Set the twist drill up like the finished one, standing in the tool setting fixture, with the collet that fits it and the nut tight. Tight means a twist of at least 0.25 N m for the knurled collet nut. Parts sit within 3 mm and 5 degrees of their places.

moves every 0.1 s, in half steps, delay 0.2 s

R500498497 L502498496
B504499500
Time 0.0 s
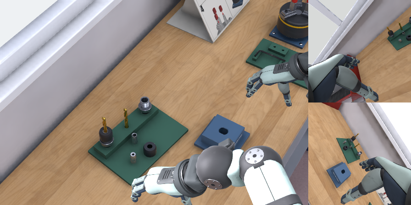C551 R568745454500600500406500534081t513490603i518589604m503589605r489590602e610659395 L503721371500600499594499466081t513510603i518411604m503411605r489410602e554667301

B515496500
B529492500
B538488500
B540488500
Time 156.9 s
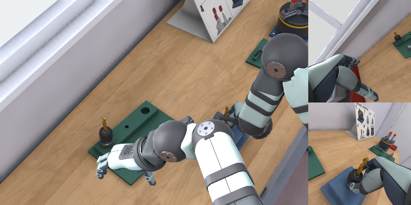C551 R545785465458589515533500594019t513517604i513561605m505537561r491534554e562677422 L485721384501600499594499466081t513510603i518411604m503411605r489410602e536667313

Rm500500497r500500498
Rr500500498
hold
Rm500500498r500501498
hold
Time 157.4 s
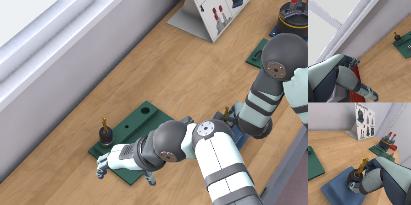C551 R545785465458589515533500594019t513517604i512560605m505537556r491534550e562677422 L485721384501600499594499466081t513510603i518411604m503411605r489410602e536667313

hold
Rm500500498r500501498
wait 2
R502498496500502500500
R502498496500504500500
R500498497500508500500
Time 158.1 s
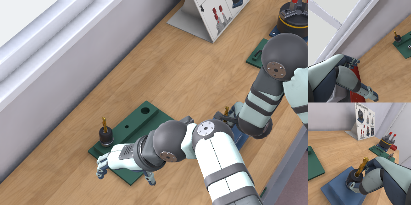C551 R545785465458589515533500594019t513517604i512560605m505537553r491536547e562677422 L485721384501600499594499466081t513510603i518411604m503411605r489410602e536667313

R500498497500512500500
R502498496500512500500
R502498496500512500500
R502498496500512500500
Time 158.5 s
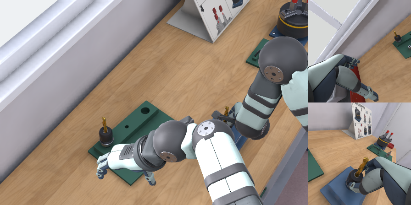C551 R545785465459589518539500592019t513517604i512560605m505537553r491536547e560678421 L485721384500600499594499466081t513510603i518411604m503411605r489410602e536667313

R501498494500512500500
R502498496500512500500
R502498496500512500500
R502498496500512500500
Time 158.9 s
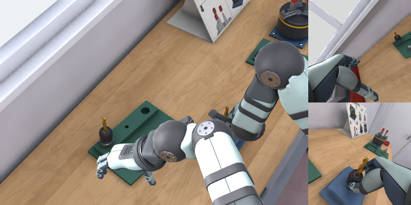C551 R545785465461589521547500588019t513517604i512561605m505537553r491536547e558678418 L485721384501600499594499466081t513510603i518411604m503411605r489410602e536667313

R500498497500512500500
R502498496500512500500
R502498496500512500500
R502498496502512499500
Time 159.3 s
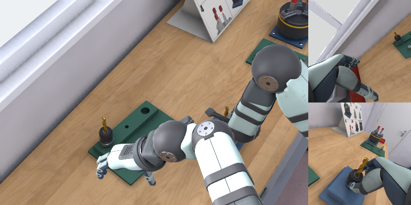C551 R545785465463590525555500584019t513517604i512560605m505537553r491536547e557679416 L485721384501600499594499466081t513510603i518411604m503411605r489410602e536667313

R501498494502512499500
R501498494500512500500
R500498497500512500500
R500498497500512500500
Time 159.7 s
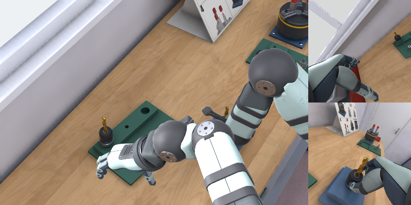C551 R545785465466590528562499579019t513517604i512561605m505537553r491536547e555680414 L485721384501600499594499466081t513510603i518411604m503411605r489410602e536667313

R502498496500510500500
R500498497501512502500
R500500497501512502500
R502500496500512500500
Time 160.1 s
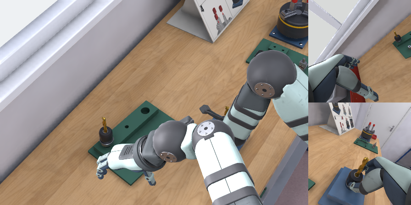C551 R545785465468590531568499573019t513517604i512560605m505537553r491536547e554680414 L485721384500600499594499466081t513510603i518411604m503411605r489410602e536667313

R500500497500512500500
R500500497500512500500
R500498497500512500500
R500498497500512500500
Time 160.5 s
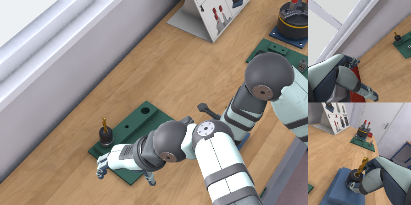C551 R545785465470589534575499567019t513517604i512560605m505537553r491536547e553681413 L485721384500600499594499466081t513510603i518411604m503411605r489410602e536667313

R500498497500512500500
R500498497500512500500
R500498497500512500500
R500498497500510500500
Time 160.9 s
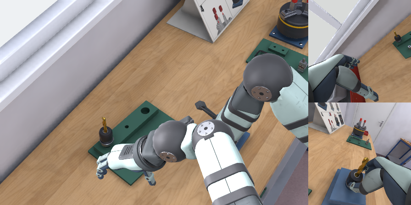C551 R545785465474589536580499560019t513517604i512560605m505537553r491536547e553682413 L485721384501600499594499466081t513510603i518411604m503411605r489410602e536667313

R500498497500510500500
R500498497500512500500
R500498497500512500500
R500498497500512500500
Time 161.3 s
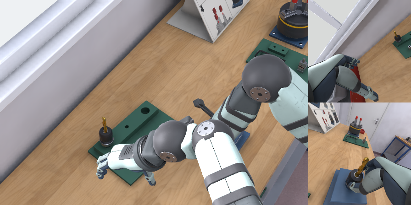C551 R545785465477590538585499553019t513517604i512560605m505537553r491536547e552682413 L485721384501600499594499466081t513510603i518411604m503411605r489410602e536667313

R499498496501512502500
R499498496501512502500
R499498496500512500500
R499498496500512500500
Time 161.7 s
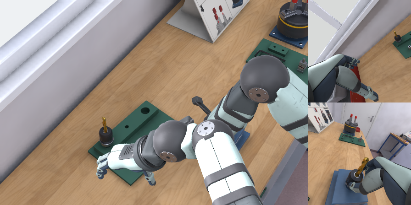C551 R545785465480589540589499545019t513517604i512561605m505537553r491536547e551683413 L485721384500600499594499466081t513510603i518411604m503411605r489410602e536667313

R498498497500512500500
R499498498500512500500
R500498497500512500500
R500498497500512500500
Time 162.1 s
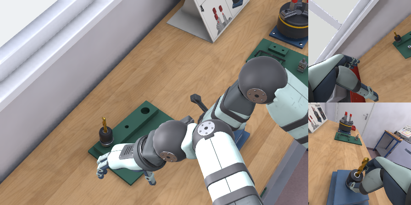C551 R545785465484589542593499537019t512517604i512561605m505537553r491536547e551684413 L485721384500600499594499466081t513510603i518411604m503411605r489410602e536667313

R500498497500512500500
R500498497500512500500
R500498497500512500500
R500498497500512500500
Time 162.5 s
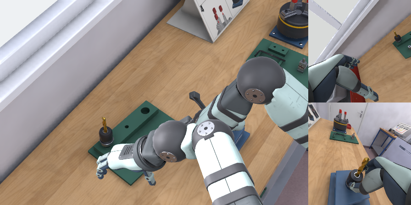C551 R545785465488590543596499529019t512517604i512561605m505537553r491536547e550685414 L485721384501600499594499466081t513510603i518411604m503411605r489410602e536667313

R500498497501512502500
R500498497501512502500
R500498497500510500500
R500498497500510500500
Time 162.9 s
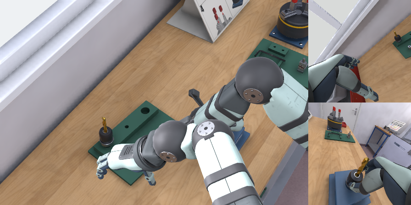C551 R545785465491589544598500520019t512517604i512561605m505537553r491536547e549686415 L485721384501600499594499466081t513510603i518411604m503411605r489410602e536667313

R499498498500512500500
R499498498500512500500
R500498497500512500500
R499500498500512500500
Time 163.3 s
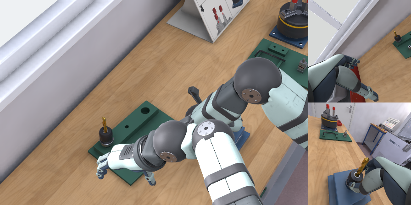C551 R545785465495590544599499512019t512517604i512561605m505537553r491536547e549687416 L485721384500600499594499466081t513510603i518411604m503411605r489410602e536667313

R499500498500512500500
R499498498500512500500
R499498498500512500500
R499498498500512500500
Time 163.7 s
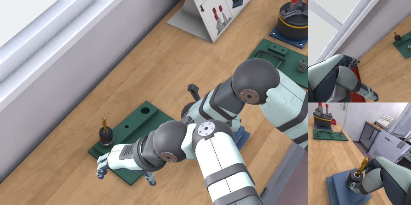C551 R544785465499590544600499504019t512517604i512561605m505537553r491536547e548689417 L485721384500600499594499466081t513510603i518411604m503411605r489410602e536667313

R500500497501512502500
R500500497501512502500
R500498497500512500500
R499498498500512500500
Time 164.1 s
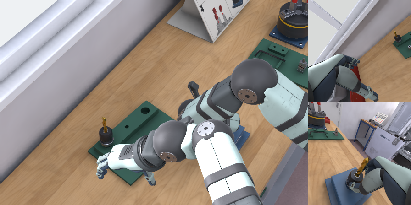C551 R544785466503589545600500495019t512517604i512561605m505537553r491536547e548690418 L485721384501600499594499466081t513510603i518411604m503411605r489410602e536667313

R499498498502512499500
R499498498502510499500
R499498498500512500500
R500500497500512500500
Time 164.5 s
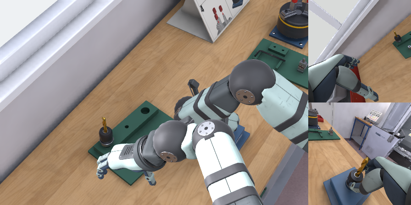C551 R544785466507589544599499486019t512518604i512561605m505537553r491536547e547692419 L485721384500600499594499466081t513510603i518411604m503411605r489410602e536667313

R502500499500512500500
R502498499500512500500
R500498500500512500500
R500500500501512502500
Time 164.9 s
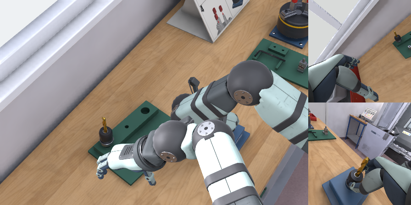C551 R544785466511589543597499477019t512518604i512561605m505537553r491536547e546693420 L485721384500600499594499466081t513510603i518411604m503411605r489410602e536667313

R499500498501510502500
R500500497500506500500
hold
hold
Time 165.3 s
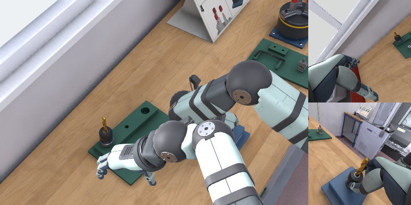C551 R544785466514589543595500470019t512518604i512561605m505537553r491536547e546695421 L485721384500600499594499466081t513510603i518411604m503411605r489410602e536667313

R502498499500504500500
R502498499500506500500
R502500499500508500500
R502500499500508500500
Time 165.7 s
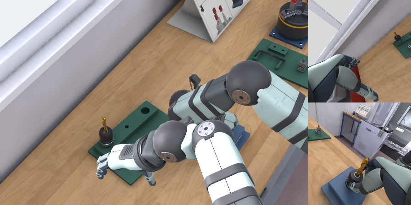C551 R544785466515589542595499468019t512518604i512561605m505537553r491536547e546695421 L485721384500600499594499466081t513510603i518411604m503411605r489410602e536667313

R502498499500508500500
R502498499500508500500
R502498499500506500500
R500498497500506500500
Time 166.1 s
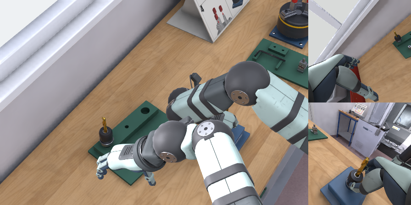C551 R544785466517590541593499463019t512518604i512561605m505537553r491536547e546696422 L485721384501600499594499466081t513510603i518411604m503411605r489410602e536667313

R500500497500508500500
R500500497501508502500
R500498497500508500500
R500498497500508500500
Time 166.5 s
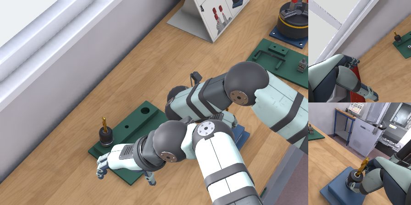C551 R544785466519590540591499458019t512518604i512561605m505537553r491536547e546697423 L485721384500600499594499466081t513510603i518411604m503411605r489410602e536667313

R500500497500508500500
R500500497500508500500
R500498497500506500500
R500498497500506500500
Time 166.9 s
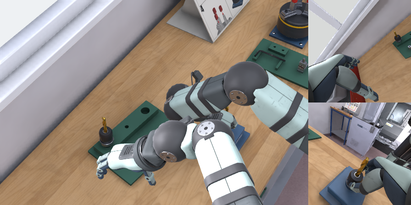C551 R544785466521590539588499453019t512518604i512561605m505537553r491536547e546698424 L485721384500600499594499466081t513510603i518411604m503411605r489410602e536667313

R502498499500508500500
R502498499500508500500
R500498497502508499500
R500498497502508499500
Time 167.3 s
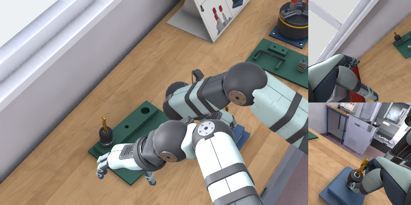C551 R544785466523590538586499449019t511518604i512561605m505537553r491536547e545699424 L485721384500600499594499466081t513510603i518411604m503411605r489410602e536667313

R500498497500508500500
R502498499501506502500
R502498499501506502500
R502498499500508500500t504525492m500501499
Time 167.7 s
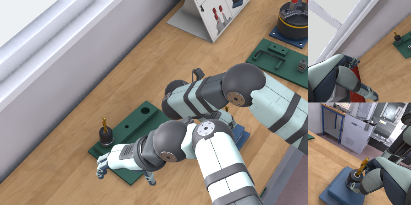C551 R544785466526589537583499444019t511518604i512561605m505537553r491536547e545700425 L485721384501600499594499466081t513510603i518411604m503411605r489410602e536667313

R502500499500508500500
R500500497500508500500
R502498499500508500500
R502498499500508500500
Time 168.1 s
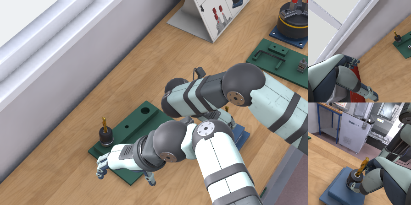C551 R544785466527589536580500440019t511518604i512561605m505538552r491536547e545701426 L485721384501600499594499466081t513510603i518411604m503411605r489410602e536667313

R502498499500508500500
R500498497500508500500
R500498497500508500500t506525492
R502498499500506500500
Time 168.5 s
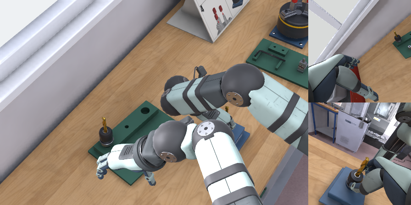C551 R544785466529589534577499436019t511518604i512561605m505538552r491536547e545702426 L485721384501600499594499466081t513510603i518411604m503411605r489410602e536667313

R502498499500506500500
R500498497500508500500
R500498497500508500500
R502498499500508500500
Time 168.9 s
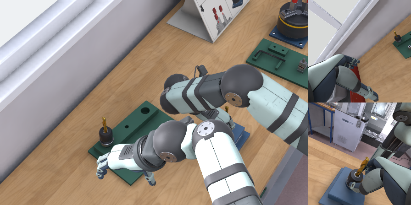C551 R544785466531590532574499433019t512518604i512561605m505538552r491536547e545703427 L485721384501600499594499466081t513510603i518411604m503411605r489410602e536667313

R502498499503508500500
R502498499503508500500
R502498499500508500500
R502498499500508500500
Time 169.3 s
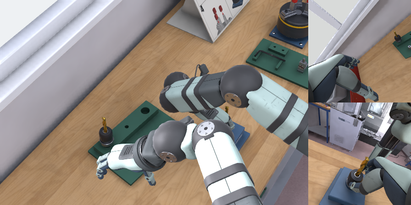C551 R544785466533589531570499428019t512518604i512561605m505538552r491536547e545704427 L485721384501600499594499466081t513510603i518411604m503411605r489410602e536667313

R500498497500508500500
R500498497500508500500
R503498498500508500500
R503498498501508502500
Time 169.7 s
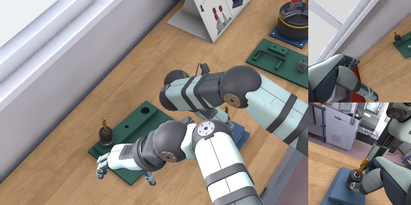C551 R544785466534589529566499425019t512518604i512561606m505538552r491536547e544705428 L485721384500600499594499466081t513510603i518411604m503411605r489410602e536667313

R503498498501508502500
R503498498500508500500
R503498498500508500500
R500498497500506500500
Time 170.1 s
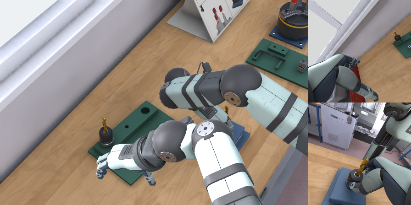C551 R544785466535589527562499421019t513518604i512561605m505538552r491536547e545706429 L485721384501600499594499466081t513510603i518411604m503411605r489410602e536667313

R503498498500506500500
R503498498500506500500
R503498498501508502500
R500498497501508502500
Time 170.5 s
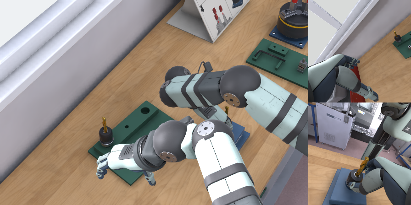C551 R544785466537589525558499419019t513518604i512561605m505538552r491536547e545707430 L485721384501600499594499466081t513510603i518411604m503411605r489410602e536667313

R500498497500508500500
R503498498502508499500
R503498498502508499500
R503498498500506500500
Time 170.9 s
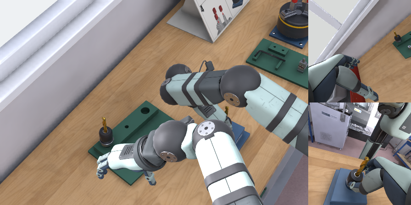C551 R544785466538590523553499415019t513518604i512561605m505538552r491536547e545708431 L485721384500600499594499466081t513510603i518411604m503411605r489410602e537667313

R503498498501506502500
R503498498501508502500
R503498498500508500500
R502498496500506500500
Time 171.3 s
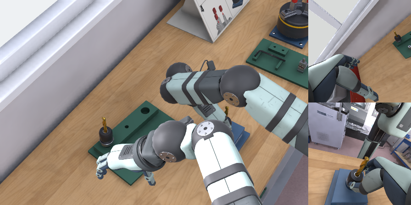C551 R544785466539589522549499413019t513518604i512561605m505538552r491536547e545709432 L485721384501600499594499466081t513510603i518411604m503411605r489410602e537667313

R502498496500504500500
hold
hold
hold
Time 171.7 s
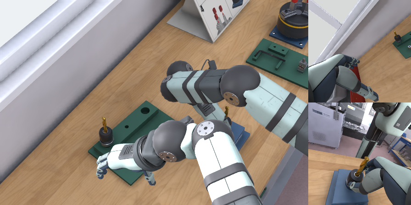C551 R544785466540589519545499411019t513518604i512561605m505538552r491536547e545709432 L485721384501600499594499466081t513510603i518411604m503411605r489410602e537667313

hold
Rt502525492
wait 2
Rt501513497i502487497
Rt501500500i500500501
Rt500499500i500501500
hold
Rt501500500i500501500
Ri500501500
Rt500496500i500505500m500500501
Rt500492500i501507500m500499504r500499504
Rm500500505r500498505
Rt500496500m500500505r501498506
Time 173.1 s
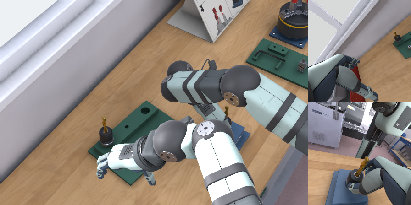C551 R544785466540589519545499411026t513513605i512566606m505538553r491536547e545710432 L485721384501600499594499466081t513510603i518411604m503411605r489410602e536667313

Rm500500505r500499504
Rm500499504r500500503
Rm500499504
hold
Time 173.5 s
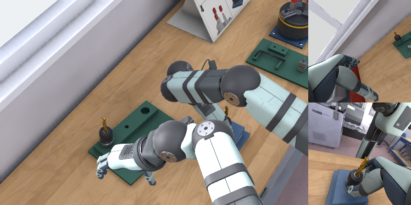C551 R544785466540589519545499411034t513508605i513570606m505537559r492533554e545710432 L485721384501600499594499466081t513510603i518411604m503411605r489410602e536667313

Rm500500501
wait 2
R503498498501496502500
R502498496501490502500
R502498496500484500500
R502498496500478500500
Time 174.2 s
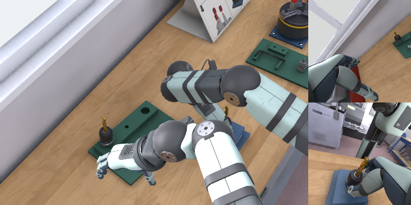C551 R544785466540589520546499411033t513507605i513570606m505536562r491534555e546709432 L485721384501600499594499466081t513510603i518411604m503411605r489410602e536667313

R504498495500472500500
R502498493502466499500
R504498495502462499500
R504498495500462500500
